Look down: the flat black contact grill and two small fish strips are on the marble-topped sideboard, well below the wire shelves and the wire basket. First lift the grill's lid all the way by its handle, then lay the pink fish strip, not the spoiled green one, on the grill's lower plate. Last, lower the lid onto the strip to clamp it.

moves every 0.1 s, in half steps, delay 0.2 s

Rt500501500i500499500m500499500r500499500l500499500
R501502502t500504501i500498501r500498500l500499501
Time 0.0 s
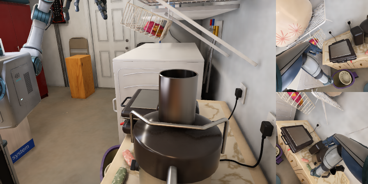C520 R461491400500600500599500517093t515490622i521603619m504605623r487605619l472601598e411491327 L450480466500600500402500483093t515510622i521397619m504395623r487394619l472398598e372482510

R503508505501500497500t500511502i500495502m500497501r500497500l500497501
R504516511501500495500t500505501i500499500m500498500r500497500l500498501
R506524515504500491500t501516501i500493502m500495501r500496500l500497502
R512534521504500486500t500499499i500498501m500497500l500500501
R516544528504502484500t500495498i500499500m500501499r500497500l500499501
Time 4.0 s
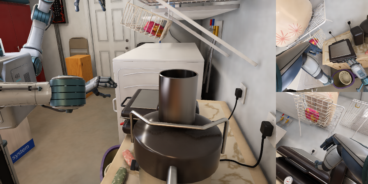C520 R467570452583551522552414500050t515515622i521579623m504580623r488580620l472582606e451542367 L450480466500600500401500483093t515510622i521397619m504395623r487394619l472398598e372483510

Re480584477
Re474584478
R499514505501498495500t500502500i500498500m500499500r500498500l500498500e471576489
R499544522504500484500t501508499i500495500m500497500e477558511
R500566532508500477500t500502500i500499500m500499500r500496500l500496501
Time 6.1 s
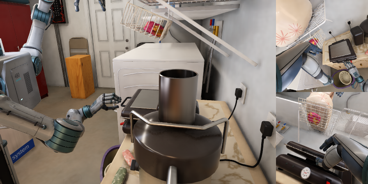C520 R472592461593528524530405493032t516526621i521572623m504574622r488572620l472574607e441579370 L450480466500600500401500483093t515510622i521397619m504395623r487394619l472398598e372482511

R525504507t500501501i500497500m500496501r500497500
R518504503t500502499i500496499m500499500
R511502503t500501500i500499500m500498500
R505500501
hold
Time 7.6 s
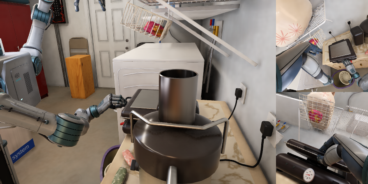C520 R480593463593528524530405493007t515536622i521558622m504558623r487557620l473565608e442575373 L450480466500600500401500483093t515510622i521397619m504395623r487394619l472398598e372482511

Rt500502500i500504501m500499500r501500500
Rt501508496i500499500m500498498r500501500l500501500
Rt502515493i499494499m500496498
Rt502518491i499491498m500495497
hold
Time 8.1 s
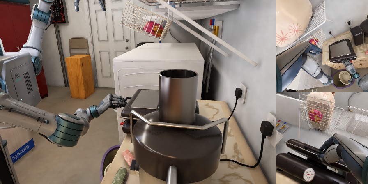C520 R480593463593528524530405493002t515541622i521562623m504553623r488553620l472566608e442576373 L450480466500600500401500483093t515510622i521397619m504395623r487394619l472398598e372482511

Rt503519491i500491497m501493497r500498500
Rt503520490i500491497l500499500
hold
hold
R498492501
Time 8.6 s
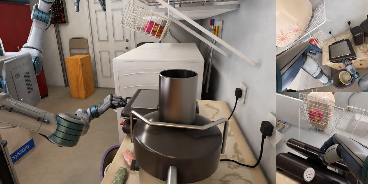C520 R480594463593528524530405493000t515543621i521558622m504551622r487552620l472566608e442575373 L450480466500600500401500483093t515510622i521397619m504395623r487394619l472398598e372482511

R500486500
R503470501
R503458501
R506444499i500493498m500496498
R507430496
R511426496
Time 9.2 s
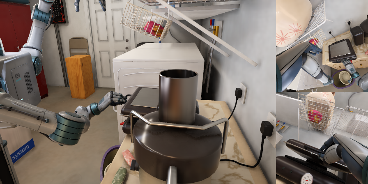C520 R481589463593528524530405493000t515543621i521557621m504550622r487551620l472566608e443573372 L450480466500600500401500483093t515510622i521397619m504395623r487394619l472398598e372482511

R514428496
R519426493
R523430491e511470482
R529432490t503519491
R534434492
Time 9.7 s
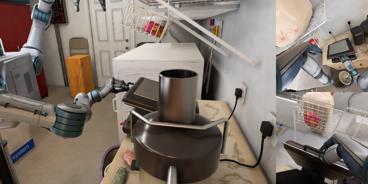C520 R485570462593528524530405493000t515544621i521557621m504550622r488550619l472566608e447564368 L450480466500600500401500483093t515510622i521397619m504395623r487394619l472398598e372482511

R541434490r500504501
R542440489
R542446489r500502501
R541452490e502484483
R530466492i499493498e500492488
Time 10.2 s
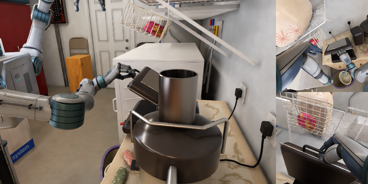C520 R494552460593527524530405493000t515545620i521556621m504550622r488549618l472566608e450554364 L450480466500600500401500483093t515510622i521397619m504395623r487394619l472398598e372482510

R519480493e500492493
R510490497r499501501e501494497
Rt503518491i500492497m501495498
hold
R503500498i500493498
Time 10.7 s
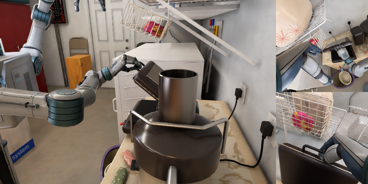C520 R500544459593527524530405493000t515545620i521556621m504550622r488548618l472566608e450551361 L450480466500600500402500483093t515510622i521397619m504395623r487394619l472398598e372482510

Rt503519491r500499500
R503500498
R506494499m500495498
R513484499t503520491i499493498
R526470497t503521490m500495498
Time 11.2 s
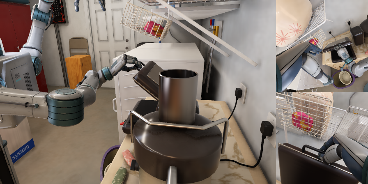C520 R500544459593527524530405493000t515544621i521555621m505549622r488547618l472566608e450551361 L450480466500600500401500483093t515510622i521397619m504395623r487394619l472398598e372482510

R536460495
R546454492m500494497r500501501
R550454490
R553454488r500499500e499490491
R554458485
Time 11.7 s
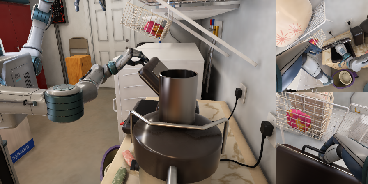C520 R509536457593528524530405493000t515545621i520554621m504549622r488547619l472566608e450547360 L450480466500600500401500483093t515510622i521397619m504395623r487394619l472398598e372482510

R554460485
R555462487
R555466484t503521490i500493498r500501500
R550472483
R536480486r500500499
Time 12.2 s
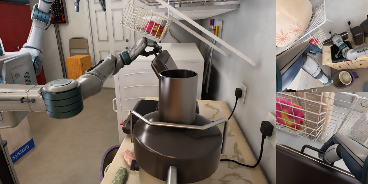C520 R524525454593528524530405493000t515545621i520554621m504548622r488546619l472566608e450543359 L450480466500600500402500483093t515510622i521397619m504395623r487394619l472398598e372482511

R521486492i499492497r500499500e500504504
R509492495t503521489e501506502
hold
hold
hold
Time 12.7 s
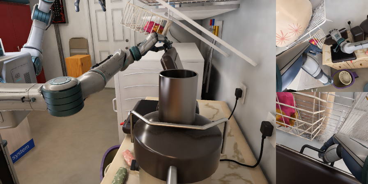C520 R533521451593528524530405493000t515545621i520554621m504548622r488546618l472566608e451542360 L450480466500600500401500483093t515510622i521397619m504395623r487394619l472398598e372482510

R501496497
R505494497
R509492495
R510496497
R510496497
R507496496
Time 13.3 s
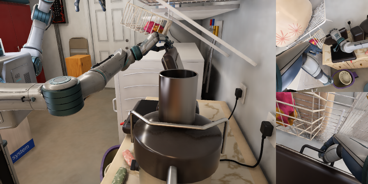C520 R534521451593527524530405493000t515545621i520555621m504548622r488546619l472566608e451542360 L450480466500600500401500483093t515510622i521397619m504395623r487394619l472398598e372482510

hold
R502498499
hold
hold
hold
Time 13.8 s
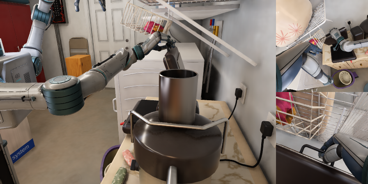C520 R536520451593527524530405493000t515546621i520555621m504548622r488546619l472566608e451542360 L450480466500600500401500483093t515510622i521397619m504395623r487394619l472398598e372483510

hold
Ri500492497
Ri500493497
Rt502519489
Rt501513494i500496499m500496499r500501500l500501500
R503496498t500503498i501501500m500499500
R507494496t499500500i501502501r500502501
R509494495
R511496496t499503499i500501500
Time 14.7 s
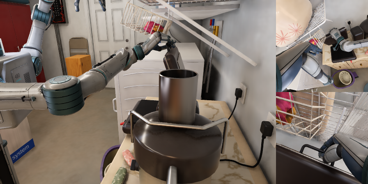C520 R536520450593527524530405493000t515546621i521556621m504549623r488547619l472567608e451542360 L450480466500600500401500483093t515510622i521397619m504395623r487394619l472398598e372483510

R510496497
R509496495i499499500
R510496497
R510494497
R508496498
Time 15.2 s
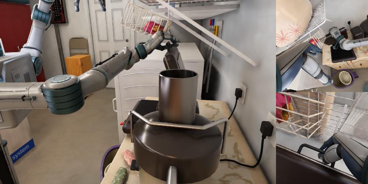C520 R539519449593527524530405493000t516544621i522558622m504548623r488548620l472567608e451541361 L450480466500600500401500483093t515510622i521397619m504395623r487394619l472398598e372483510

R510496497
R510496497t499504499
R510494497
R510494497i500499500
R510494497
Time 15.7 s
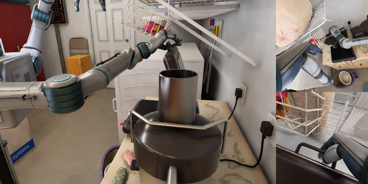C520 R542519449593527524530405493000t515544621i521557622m504548623r488548620l472567608e451541361 L450480466500600500401500483093t515510622i521397619m504395623r487394619l472398598e372483510

R509494495
R509496495
R510496494t499505499
R511496496
R511496496
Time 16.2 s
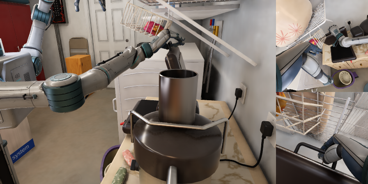C520 R545518448593527524529405493000t516544621i521557622m504548623r488548620l472567608e451540362 L450480466500600500402500483093t515510622i521397619m504395623r487394619l472398598e372482510

R509496495
R509496495
R509496495
R510498497
R511498496
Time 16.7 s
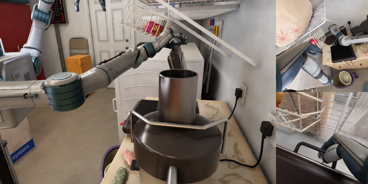C520 R548517447593527524529405493000t516544622i521557622m504549623r488548620l472567608e451540363 L450480466500600500401500483093t515510622i521397619m504395623r487394619l472398598e372482510

R511496496
R511496496
R511496496
R511496496e501504506
R512496497
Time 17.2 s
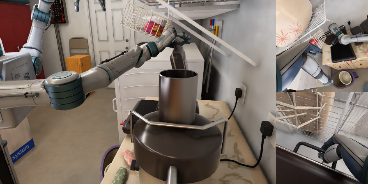C520 R551517446593527524530405493000t516545622i521557622m504549623r488548620l472567608e451540364 L450480466500600500401500483093t515510622i521397619m504395623r487394619l472398598e372482510

R512498497
R510498497
R510498497
R512498497
R512498497
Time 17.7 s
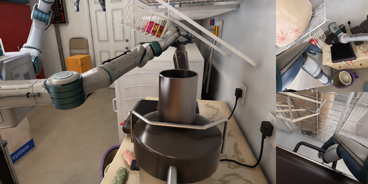C520 R554516445593527524529405493000t516545622i521557622m504549623r488548620l472567608e451540366 L450480466500600500401500483093t515510622i521397619m504395623r487394619l472398598e372482511

R511498496
R511498496
R512498497
R511498496
R511498496
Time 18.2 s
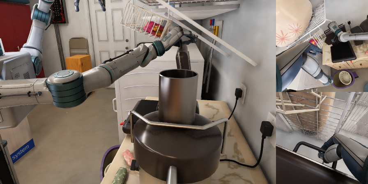C520 R557516445593527524530405493000t516545622i521557622m504549623r488548620l472567608e451540368 L450480466500600500402500483093t515510622i521397619m504395623r487394619l472398598e372482511

R513498495
hold
R503500498
hold
hold
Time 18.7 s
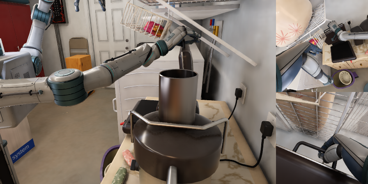C520 R559516444593527524530405493000t516545622i521557622m504549623r488548620l472567608e451539369 L450480466500600500401500483093t515510622i521397619m504395623r487394619l472398598e372482511

R502500499
R504500500
R506500499
R509500499
R509500499
R509500499
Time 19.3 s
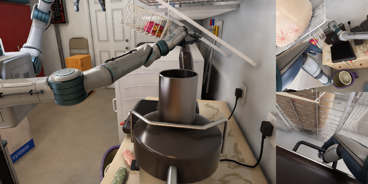C520 R560516444593527524530405493000t516545622i521557622m504549623r488548620l472567608e451539370 L450480466500600500401500483093t515510622i521397619m504395623r487394619l472398598e372482511

R508500498
hold
hold
R497498502
R490498503
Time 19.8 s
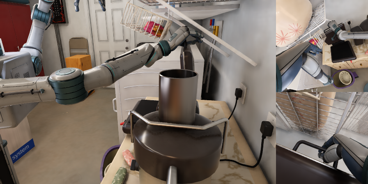C520 R562516444593527524530405493000t516545622i521557622m504549623r488548620l472567608e451539371 L450480466500600500402500483093t515510622i521397619m504395623r487394619l472398598e372482511

R482498506t498500499m500502500r500502500l500499500
R478498506t498495500i500501500m500506500r499509501l500496500
R478498506t498488500i500505501m500512500r500511500l500498500e500510488
R480498505t498491501i500502501m500510502l500496500e500508488
R481500504t500489500i500506501m500509500r500508499l500503500
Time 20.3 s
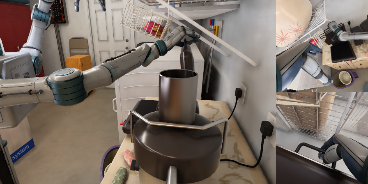C520 R558515445593527524530405493000t514542621i521558622m504553623r487554620l472564608e451539369 L450480466500600500402500483093t515510622i521397619m504395623r487394619l472398598e372482511

R482496506t501494500r500506500
R482500506t501495500i500505500m500505499r500506500l500505500
R480498502
R477498504
R476500507
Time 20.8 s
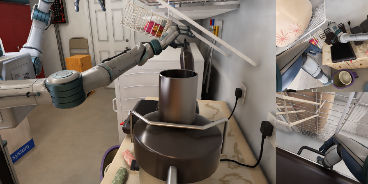C520 R553515446593527524530405493021t514530622i521565623m504565623r488565620l472568608e451539366 L450480466500600500401500483093t515510622i521397619m504395623r487394619l472398598e372483510

R473500506t501500500
R473500506
R473500506
R473502506t500504500i500496499m500496500r500496500l500496500
R480506505t500506499i500494499m500498500e501508497
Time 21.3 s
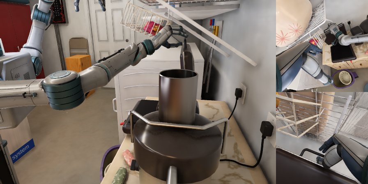C520 R546515447593527524530405493022t515529622i521566623m504566623r488566619l472568608e451539363 L450480466500600500401500483093t515510622i521397619m504395623r487394619l472398598e372483510

R489508504t500504500i500494499m500496500r500496500l500495500 Le500500500
R495508503t500504501i500498500m500495500r500495500l500496500
R501504502t500503501i500498500m500495500r500495500l500496500
R504506500t500504500i500496499m500495500r500495500l500496500
R506500499t500505500m500495500r500495500l500496500
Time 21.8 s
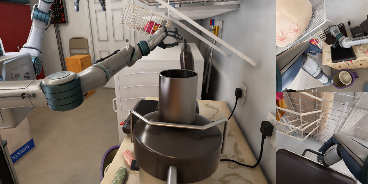C520 R542516448593528524530405493010t515535622i521560622m504561623r488560620l472562608e451539361 L450480466500600500401500483093t515510622i521397619m504395623r487394619l472398598e372482510

Rt500505500i500496499m500495500r500495500l500496500
Rt500505500m500495500r500496500l501496499
Rt500504500i500498500m500496500l501496499
Rt500503499i500499500m500499500
Rt501511495i500495498m500497498
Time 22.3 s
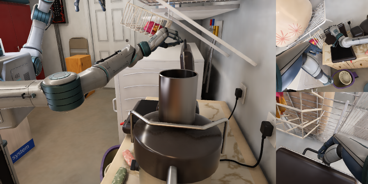C520 R543517448593528524530405493000t515542622i521554621m504553623r488553620l473555607e451539362 L450480466500600500401500483093t515510622i521397619m504395623r487394619l472398598e372483510

R503500501t502519491i499490497m501495498
R507498500t502518491m501495497
R508498498t501508497i500495498m500498499
R508498498t500501499i500499499m499500500e501510506
R508498498e500508504 Le500500500
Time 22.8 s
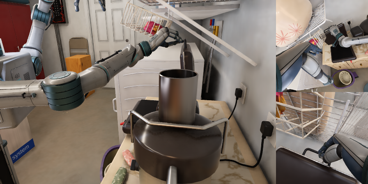C520 R544516448593528524530405493000t515546621i521554621m505551622r488552620l473554607e451539362 L450480466500600500401500483093t515510622i521397619m504395623r487394619l472398598e372482510

R510500497m500499500
R510498497
R510502497
R510500497
R511500496
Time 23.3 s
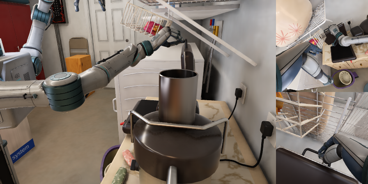C520 R545516448593528524530405493000t515544621i521554621m504551623r488549618l473554607e451540363 L450480466500600500401500483093t515510622i521397619m504395623r487394619l472398598e372482510

R510500497
R510500497
R511498496
R512498497
R511498498
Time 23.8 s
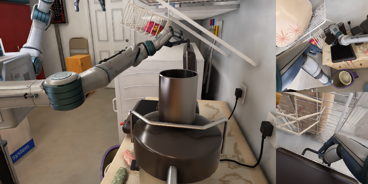C520 R548516447593528524530405493000t515544621i521554621m504551623r488549618l473554607e451540364 L450480466500600500401500483093t515510622i521397619m504395623r487394619l472398598e372482510

R510498497
R510498497t501503499
R510500497
R510500497
R510500497
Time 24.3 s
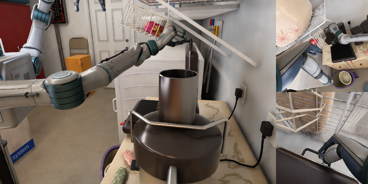C520 R550515447593528524530405493000t515544621i521554621m504551623r488548618l473554607e451540365 L450480466500600500401500483093t515510622i521397619m504395623r487394619l472398598e372482510

R508500498
R508500498
R508502498
R509502499
R509502499
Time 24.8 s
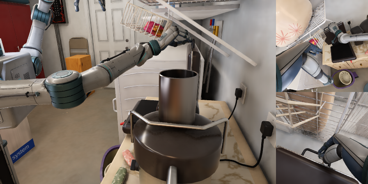C520 R553515446593528524530405493000t515544621i521554621m504551623r488548618l473554607e451539366 L450480466500600500401500483093t515510622i521397619m504395623r487394619l472398598e372482510

R509502499t501504499i500498499
R510502497
R510500497
R510500497
R510500497
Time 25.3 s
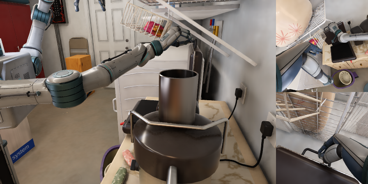C520 R555516446593528524530405493000t515544621i521555621m504551623r488549619l473554607e451539367 L450480466500600500402500483093t515510622i521397619m504395623r487394619l472398598e372482510

R510500497
R510500497
R510500497
R508500498
R507500496
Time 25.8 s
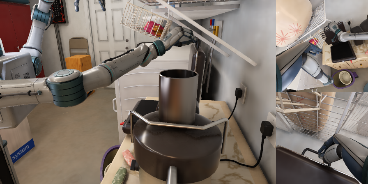C520 R557516445593528524530405493000t515545621i521555621m504551623r488549618l473554607e451539368 L450480466500600500401500483093t515510622i521397619m504395623r487394619l472398598e372482510

R507500496
R509502495
R510502497
R510502497
R509502499
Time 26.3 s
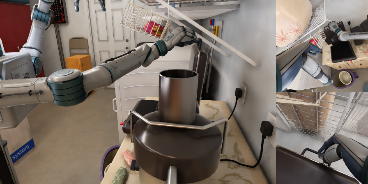C520 R559516444593528524530405493000t515545621i521555621m504551623r488549619l473554607e451539369 L450480466500600500401500483093t515510622i521397619m504395623r487394619l472398598e372482510

R509502499
R508502498
R509500499
R511500498
R511502498
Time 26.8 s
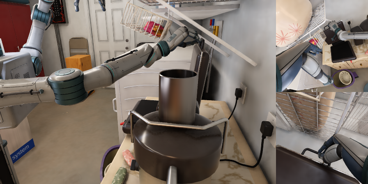C520 R561516444593528524530405493000t515545621i521555621m504551623r488550619l473554607e451539370 L450480466500600500401500483093t515510622i521397619m504395623r487394619l472398598e372482510

R510502497
R510502497
R508502498
R506502499
hold
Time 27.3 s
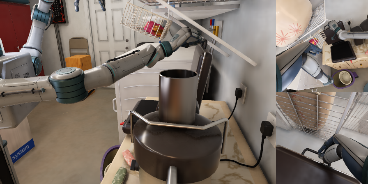C520 R564517443593528524530405493000t515545621i521555621m504551623r488550619l473554607e450539373 L450480466500600500402500483093t515510622i521397619m504395623r487394619l472398598e372482510

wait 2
R502502499
R502506499
R501508497499500498500
R502508496
R503508498501500497500
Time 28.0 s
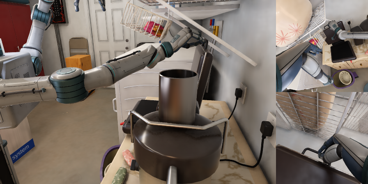C520 R564518443593527524530405493000t515545621i521555621m504551623r488551619l473554607e450539373 L450480466500600500401500483093t515510622i521397619m504395623r487394619l472398598e372482510

R506508499
R506506499
R506506499499500498500
R508508498
R511508498
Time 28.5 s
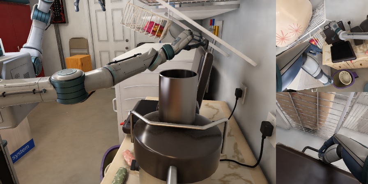C520 R565519442594526524528404493000t515545621i521555621m504551623r488552619l473554607e450540374 L450480466500600500401500483093t515510622i521397619m504395623r487394619l472398598e372482510

R509506499499500498500
R500500500500500500500t501509496i499493498m501497498
R501502502t502517492i499489497m501495498
Rt503520490i499487496m501494497
hold
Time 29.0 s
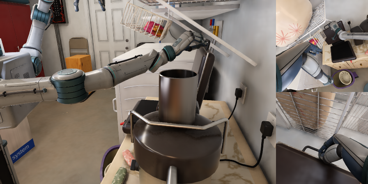C520 R566520442594525523527404494000t515546621i521555621m504551622r488552620l473553607e450540375 L450480466500600500401500483093t515510622i521397619m504395623r487394619l472398598e372482510

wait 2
Rt503519490
hold
R506502499t501509496i500495498m499498499
R508502498t500500499i500499499m499500500
R511502498i500499500
R511504498t500502499
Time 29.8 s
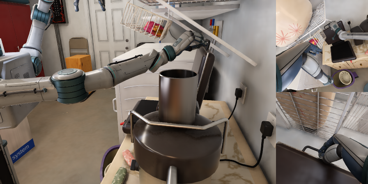C520 R567520442594525523527404494000t515546621i521554621m504550623r488552620l473553606e450540375 L449480466500600500401500483093t515510622i521397619m504395623r487394619l472398598e372482510

R503504501t502511495i500494498m500497499l499502501
Rt503519490i499489495m501495497
Rt503520490
hold
Ri498488496m500495498
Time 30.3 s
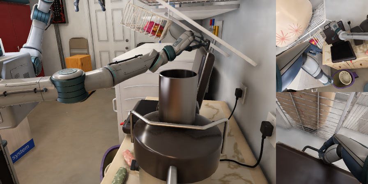C520 R567520442594525523527404494000t515547620i522554621m504550622r488552620l473552607e450540376 L450480466500600500401500483093t515510622i521397619m504395623r487394619l472398598e372482510

hold
R503502498t503515492i499488496
R499502498t502507497i500494498m500498499
R490502499t501499500i501499499m500501500
R476500498t500499500
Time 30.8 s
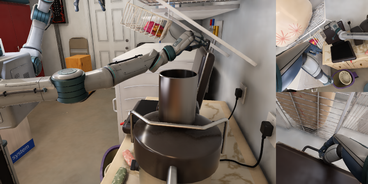C520 R567520442594525523527404494000t514548620i521554621m503550622r488552620l473553607e450540375 L450480466500600500401500483093t515510622i521397619m504395623r487394619l472398598e372482510

R465500495
R455502494498498504500i500499499
R447506492495496512500t500500499
R436510489492496518500t500497500i500501500m500502500r500502500l499502500e494496430
R425514486490496522500t500491501i500505501m500507501r500507500l500505501 Le500500500
